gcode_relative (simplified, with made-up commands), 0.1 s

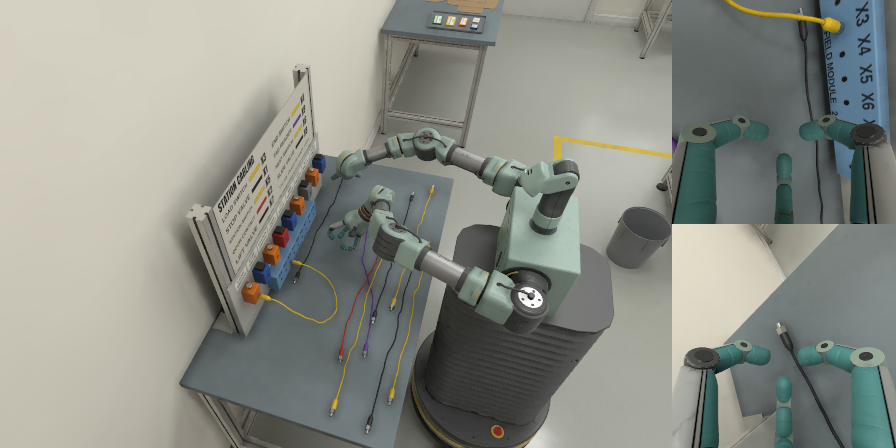R 704 -421 53, 26 -62 -74, -29 68 -68, 34, tips 0 -25 133, 21 13 132, -21 12 132. L 624 -61 46, 57 30 -76, 68 34 65, 37, tips 0 27 132, 23 -13 133, -23 -13 132. Base. Camera 265 911 1299, 23 -62 -75, -95 -31 -3

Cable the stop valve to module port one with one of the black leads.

T1 G91 G1 X0.6 Y-1.9 Z-2.5 A0.0 B0.0 C0.0 S33.5
T2 G91 G1 X0.8 Y0.5 Z-1.5 A0.1 B-0.4 C0.3 S37.2
